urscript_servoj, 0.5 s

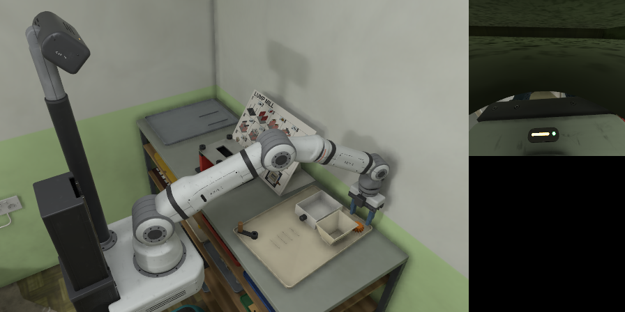R joints 17 58 58 0 63 -22, 738 -202 66, 0 0 -100, 10 -99 0, 57. Torso joints 493. Base. Camera -123 -750 1018, 42 68 -60, 85 -52 0
servoj([0.2883, 1.0164, 1.0205, -0.0031, 1.1046, -0.3892])
rq_move(123)
set_torso([0.493])
set_base([0.000, 0.000, 0.0000])

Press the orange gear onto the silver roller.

servoj([0.2877, 1.0373, 1.0368, -0.0033, 1.0676, -0.3882])
rq_move(132)
set_base([0.000, 0.000, -0.0001])
